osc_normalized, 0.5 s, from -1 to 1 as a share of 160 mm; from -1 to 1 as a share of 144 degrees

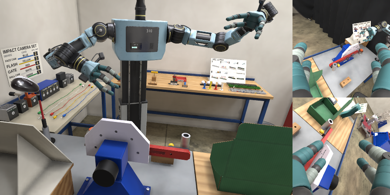R 524 -222 1264, 45 76 -46, 72 -1 70, 59, tips 19 -38 131, 19 38 131, -19 38 131, -19 -38 131. L 542 303 1488, 39 -87 -30, -87 -45 20, 112, tips 18 66 131, 19 -66 131, -19 -66 131, -19 66 131. Base. Camera 1215 -306 1513, -88 28 -39, 28 96 4

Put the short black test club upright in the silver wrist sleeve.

[-0.202, -0.236, -0.256, 0.177, 0.026, -0.186, -0.06, 0.000, 0.000, 0.000, 0.000, 0.000, 0.000, 0.000, 0.000, 0.000, 0.000, 0.000, 0.000, 0.000, 0.000, 0.000, 0.000, 0.000, 0.000, -1.00, 0.000, 0.000, 0.000, 0.000, 0.000, 0.000, 0.000, 0.000, 0.000, 0.000, 0.000, 0.000, 0.000, 0.000, 0.000]
